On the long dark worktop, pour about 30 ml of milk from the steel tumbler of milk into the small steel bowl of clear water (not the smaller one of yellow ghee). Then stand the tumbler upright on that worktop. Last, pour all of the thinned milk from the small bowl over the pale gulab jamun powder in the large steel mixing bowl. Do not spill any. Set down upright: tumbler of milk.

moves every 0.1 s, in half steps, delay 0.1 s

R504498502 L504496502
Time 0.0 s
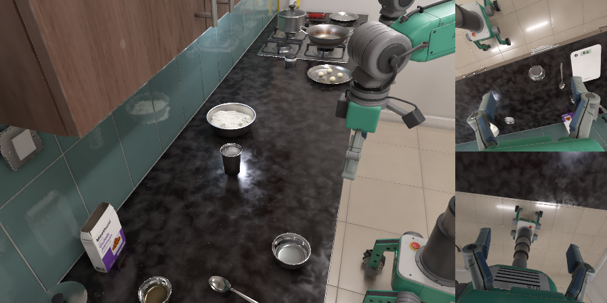C537 R612620501500600500543500590116e692551526 L557609383500600500457500410116e641547401

B502496500
B508487500
B516475500
B524463500
R505498518 B530454500
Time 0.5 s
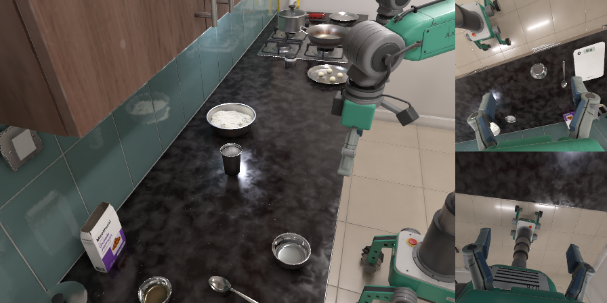C537 R610620509501600501543499590116e692551538 L556610392500600501457501410116e640547412

B533449500
B534448500
B533451500
B529458500
B522468500
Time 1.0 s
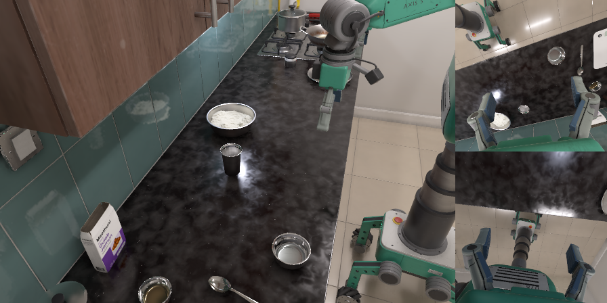C537 R607620544500600499543501590116e687551567 L553608426500600499457499410116e636547442

B515479500
B507491500
hold
hold
L500500492
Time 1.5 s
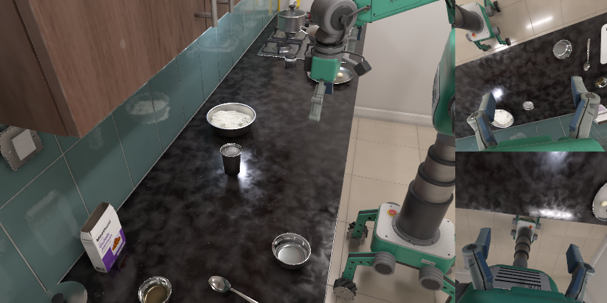C537 R606620547500600500543500590116e685551572 L551609430500600500457500410116e634547447

hold
hold
hold
hold
hold
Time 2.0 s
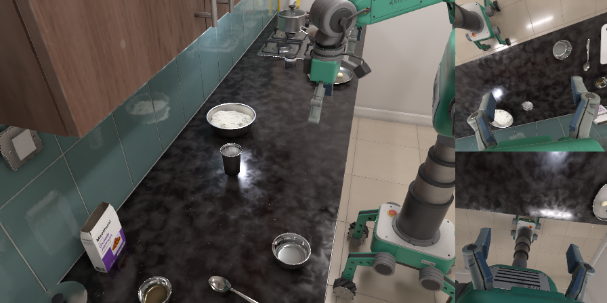C537 R606620548500600500543500590116e686551573 L551609431500600500457500410116e635547448

hold
hold
L500500502502494498500
L498504508506486496500e476508515
L494512514514474492500e461514521
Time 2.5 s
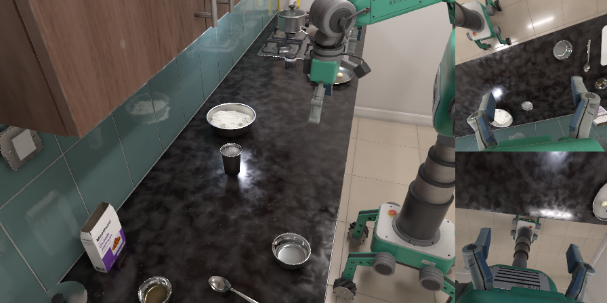C537 R606620548500600500543500590116e686551573 L551610431502600502461502408116e633547449

L489518518520462487500e452518510
L483528523526452485500e444522492
L479536525529444483500
L477542529529440481500
L475544531529440481500
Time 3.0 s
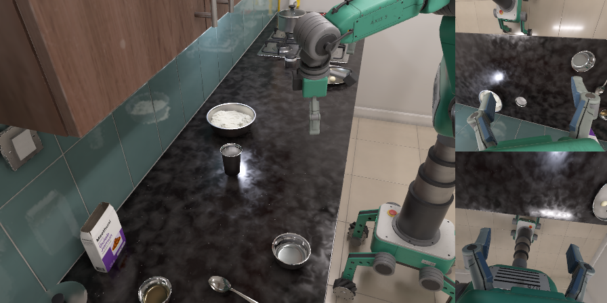C537 R605620548500600500543500590116e686551573 L545620438510595529511528405116e621552449

L473546533531442481500
L473550533531442481500
L473554533531440481500
L471556533531440481500e460524487
L469556533529440483500e462526489
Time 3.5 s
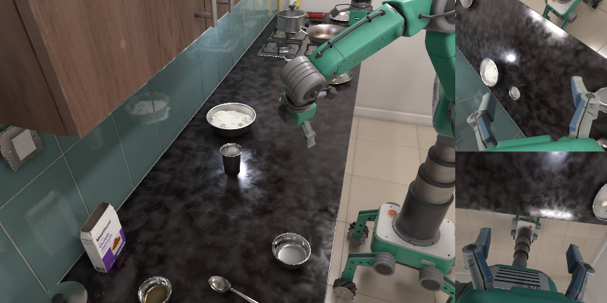C537 R605620548500600500543500590116e686551573 L537633445504583556558544431116e610558444

L469558535529440483500e464526487
L469562535529440481500e465526485
R504496502 L467562535529442481500e465526485
L465564535529442483500e465528485
L463564535529440483500e467528481
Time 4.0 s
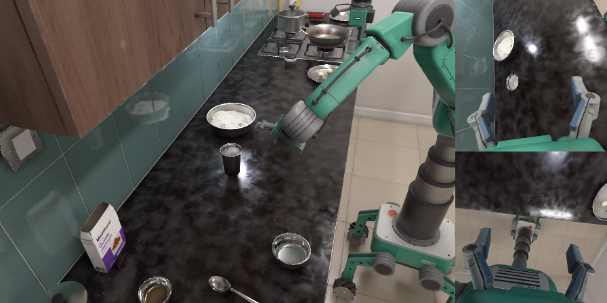C537 R606620548500600500543500590116e686551573 L528650454483567572589542483116e602564441

L465566535529440483500e469530471
L463564535529440483500
L463564537529440483500
L461562537529440481500
L461560537527442481500e460542497
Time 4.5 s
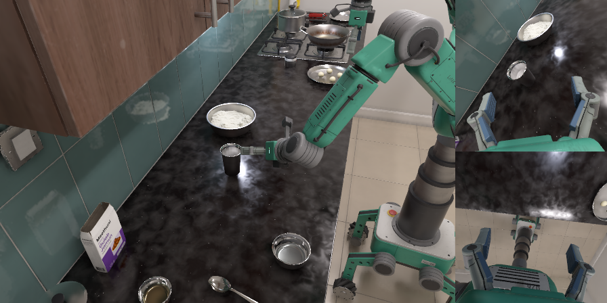C537 R606620548500600500543500590116e686551573 L516669464451552570586519546116e595572435

L461554537525446483500e462542507
L465544535522454487500e466538513
L473534529518462489500e473534517
L481520523512474494500
L487510516506484496500
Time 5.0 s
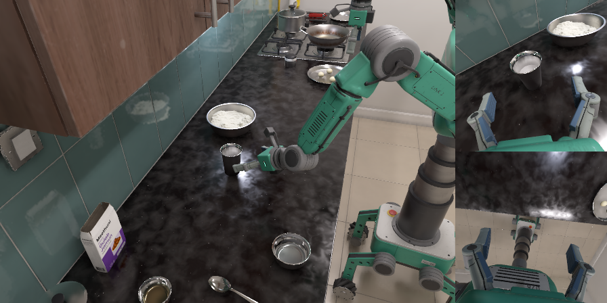C537 R605620548500600500543500590116e686551573 L508679471435548559568501574116e588580439

hold
L500496504
L504494502500500502500
hold
L502496502
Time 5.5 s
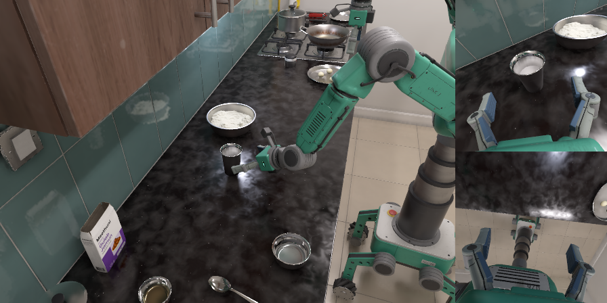C537 R606620548500600500543500590116e686551573 L507680472433547557565500576116e587580440

hold
L496500506
L490504512
L479512523
L469520531
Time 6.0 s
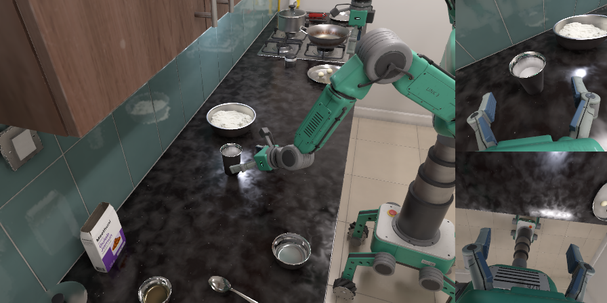C537 R606620548500600500543500590116e686551573 L504682474433547558565500576116e585583441

L463524535
L463524535
L469520531
L475514527
L485508519
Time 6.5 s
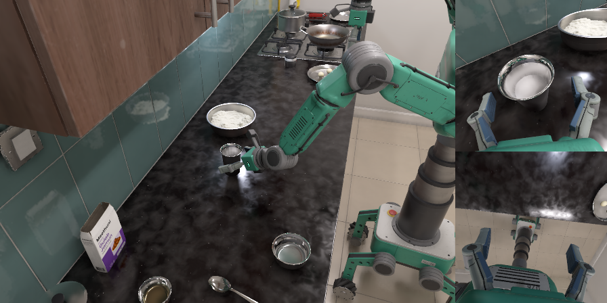C537 R605620548500600500543500590116e686551573 L495688482433547558565500576116e580592446

L492504510
L498500504
hold
hold
L504496502500500502460
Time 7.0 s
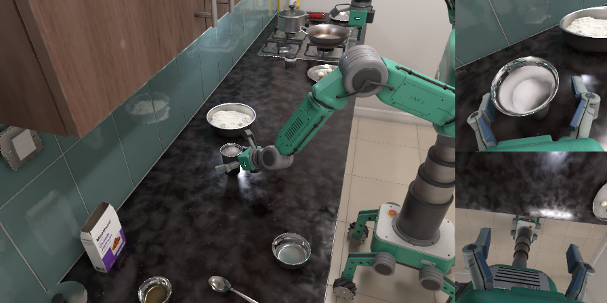C537 R606620548500600500543500590116e686551573 L493689484433547558565500576116e579594447

L504496502500500502460
L504496502500500500460
L502494500500500500460
L502494500500500500460e496506504
L502496500500500500460e496508504
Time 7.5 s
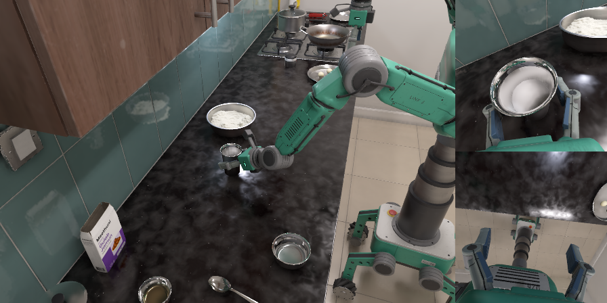C537 R606620548500600500543500590116e686551573 L493689484433547558565500576076e579594448

L504496502500500500460e496508502
L504496500500500500460e496508500
L504496500500500500490
L502496502500500500490
L502496502500500500490
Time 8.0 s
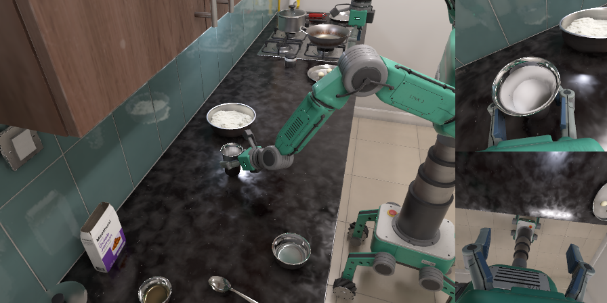C537 R606620548500600500543500590116e686551573 L493689484433547558565500576059e579594448

hold
hold
hold
hold
hold
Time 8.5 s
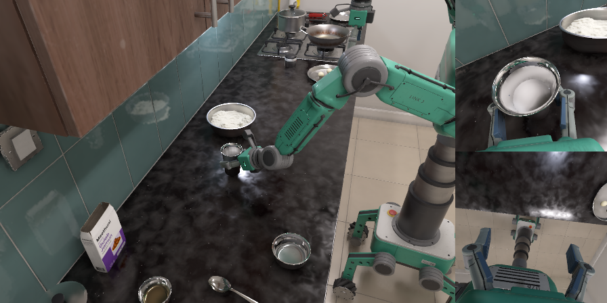C537 R606620548500600500543500590116e686551573 L493689484433547558566500576059e579594448

hold
hold
L506494502
L506492504
hold
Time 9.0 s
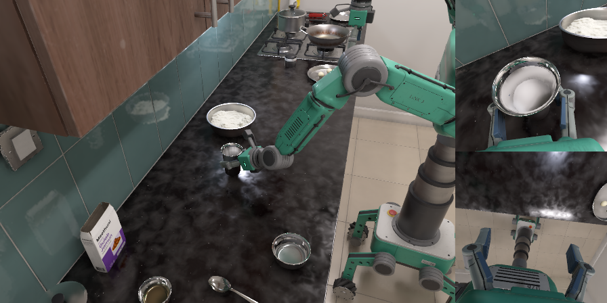C537 R605620548500600500543500590116e686551573 L494689484433547558565500576059e579593448

hold
hold
L504484500
L504474498500500502500
L506456496
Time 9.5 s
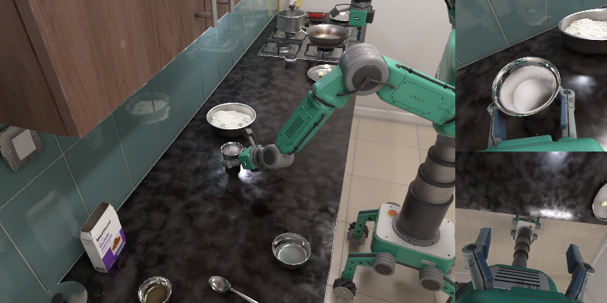C537 R605620548500600500543500590116e686551573 L494686484433547558565500576059e580592448

L510440490500502500500
L513422474498504500500
L519414457498506500500e535446459
L526418439494506498500
L531428427490508496500
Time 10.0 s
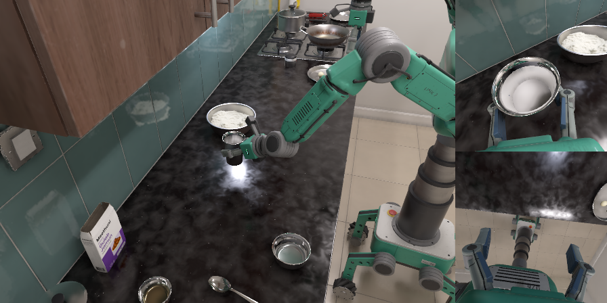C537 R605620548501600500543500590116e686550573 L497669475435548559568501573059e589578439

L535440415486510494500
L537452407484510495500e537466471
L537464403482510495500e529474485
L539474403482510495500e522480491
L541482401480512495500
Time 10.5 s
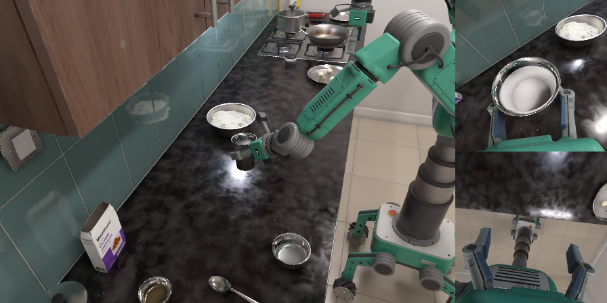C537 R605620548500600500543500590116e686551573 L506659451442559557574508567059e599568431

L541488401478512493500
L541496399478510493500
L540500399478510495500
L541508399476510497500
L539512399476510497500e492510486
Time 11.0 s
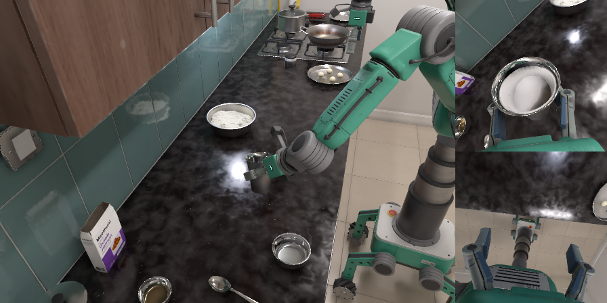C537 R606620548500600500543500590116e686551573 L515659425450572549580517557059e603566427

L539518401476510497500
L539524403476510497500
L539530403476508497500
L539532403476508497500
L537538407478508497500
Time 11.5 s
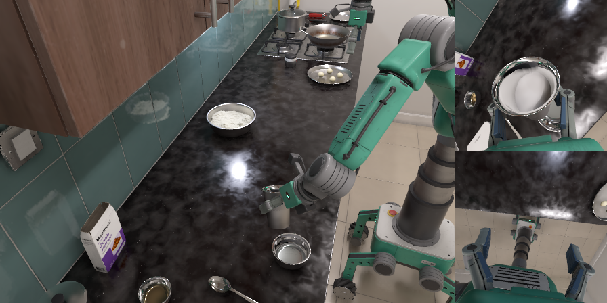C537 R606620548500600500543500590116e686551574 L525667397456583536586526545059e602568420

L535542413478506499500
L531544423480506499500
L528540433482504499500e481530475
L522534449486502498500
L519526461488502500500
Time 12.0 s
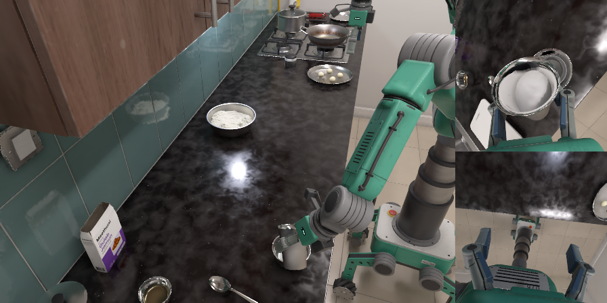C537 R605620548500600500543500590116e686551574 L531678380459587526588530538059e599574413

L513516476492502500500
L510508486
L506502496498500500500
hold
hold
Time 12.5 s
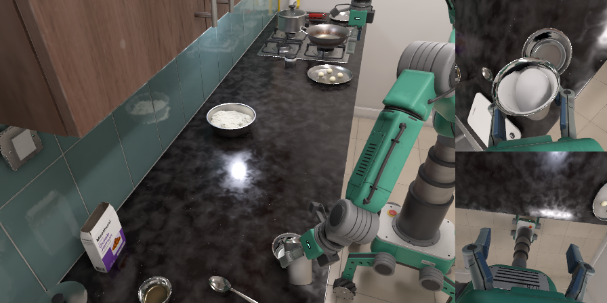C537 R605620548500600500543500590116e686551574 L533682376459588523588532536059e599576410

hold
hold
hold
hold
hold
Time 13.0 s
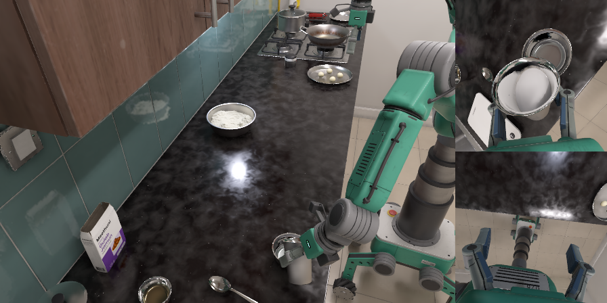C537 R605620548500600500543500590116e686551574 L533682376459588523588532536059e599576410

hold
hold
hold
L504498500492500500500
L504502500484498499500
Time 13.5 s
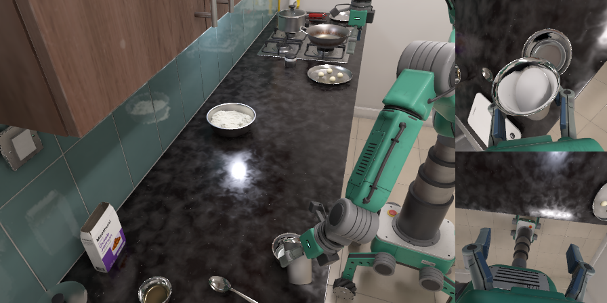C537 R605620548500600500543500590116e686551574 L533682376459589521588532535059e598576411

L502502500476498499500
L502498500472500499500
L504496500470500499500
L504494502472500499500
L504492502478500499500
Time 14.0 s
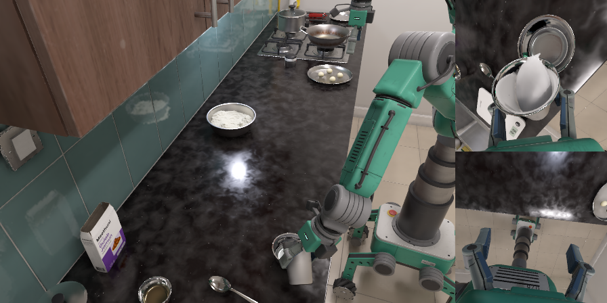C537 R606620548500600500543500590116e686551574 L533683376460592500588539527059e597573420

L504492502486500500500
L504492500490500500500
L504494500492500500500
L502494502494500500500
L502494502498500500500
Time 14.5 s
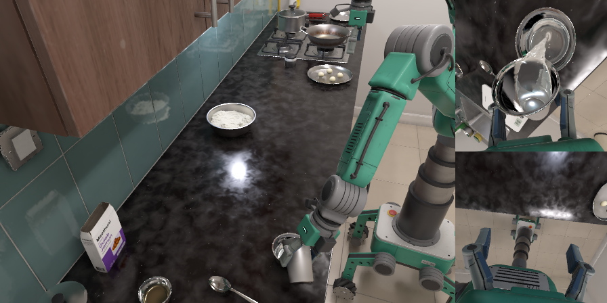C537 R605620548500600500543500590116e686551574 L533683376460591491588541524059e597572424

L504496502508500500500
L504498500518500501500
L504498498528500501500
L504496500536500501500
L502492502540500503500
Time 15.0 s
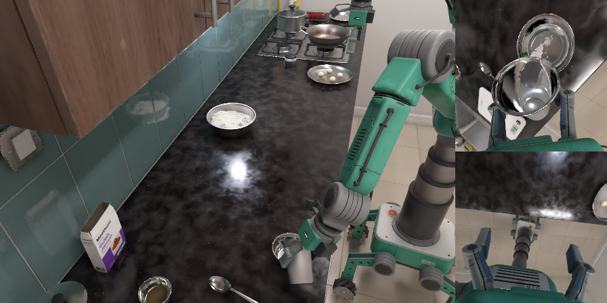C537 R606620548500600500543500590116e686551574 L533683376460591508588536531059e597574417

L502488508538500503500
L495468526528498503500e501508484
L486446551520498501500
L477432575516496501500
L473432587518494501500
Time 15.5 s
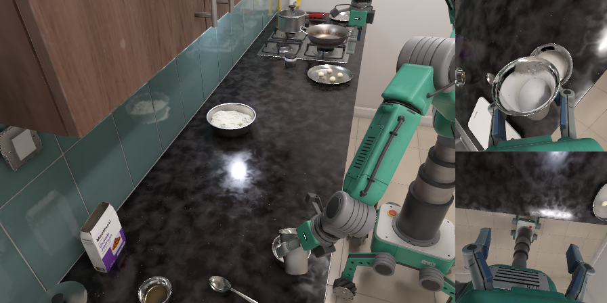C537 R605620548501600500543500590116e686551574 L529673387458585530587528542059e600572415

L471436593520494501500
L469440593522494503500
L467448595522492503500
L467456599524492503500
L467462601524492503500e497496528
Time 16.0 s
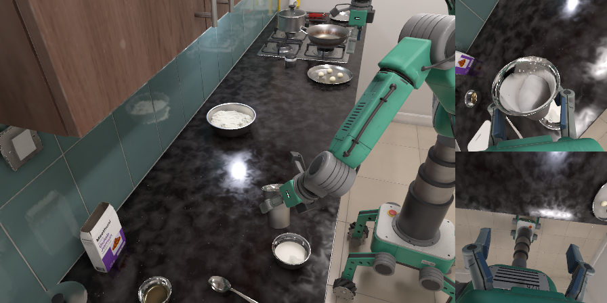C537 R606620548500600500543500590116e686551574 L521661409454578542583521551059e603566424

L467466601522492503500
L466472603522490505500
L466478605522490505500
L466486603522490505500
L466492603522490505500e480512515
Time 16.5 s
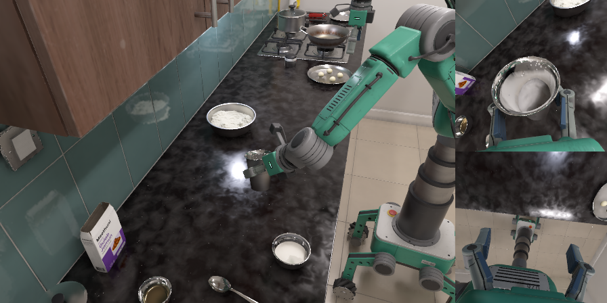C537 R606620548500600500543500590116e686551573 L511656436448567553578513561059e602565431

L466500605522488505500e476518515
L466506605520488507500e472522511
L465516601518490507500e466532509
L467526599518490507500e460538511
L469540595516490505500e453548518
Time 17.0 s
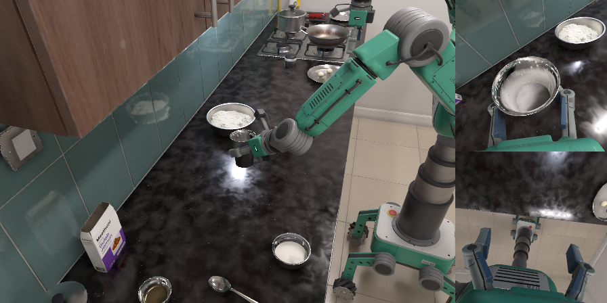C537 R606620548500600500543500590116e686551573 L500661466439553559571503571059e596571435

L471550587514490506500e449554526
L475564577510490506500e447562536
L480574563506492504500e447568542
L488574544504494502500e453566540
L493568528
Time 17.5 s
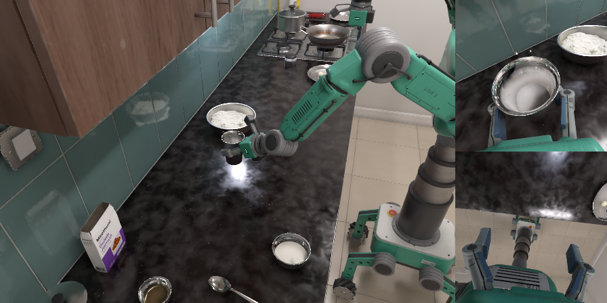C537 R605620548500600500543500590116e686551573 L494677482434548558566500575059e584585444

L497558516500498502500
L500546508
L502530502
L504516500
hold
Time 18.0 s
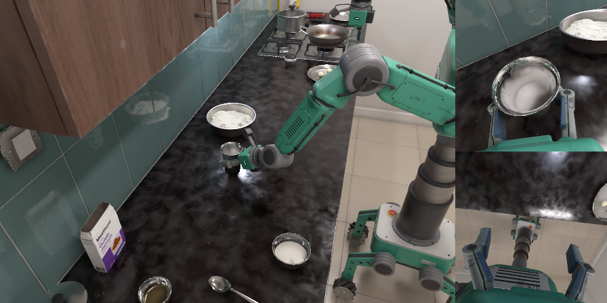C537 R605620548500600500543500590116e686551573 L494689484433547558565500576059e579593447

hold
hold
L504496500500500500540
L504496500500500500540
L504496502500500500540
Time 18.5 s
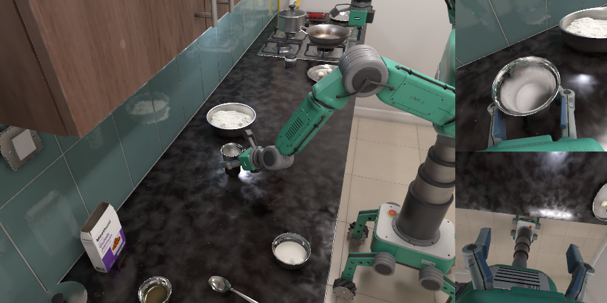C537 R606620548500600500543500590116e686551573 L494689484433547558565500576059e579593447

L502496502500500500540
L502496502498500500540
L504496500498500500540
L504496500500500500522
hold
